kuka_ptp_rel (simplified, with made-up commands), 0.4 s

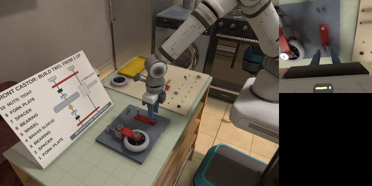R joints -49 38 98 0 44 44, 425 424 877, 0 0 -100, 10 -100 0, 34. Torso joints 480. Camera 87 975 1453, 48 -65 -59, -81 -59 -1

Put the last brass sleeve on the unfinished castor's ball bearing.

PTP_REL {A1 5.86, A2 -7.58, A3 8.88, A4 0.00, A5 -1.53, A6 -0.50}
GRIP(26.7)
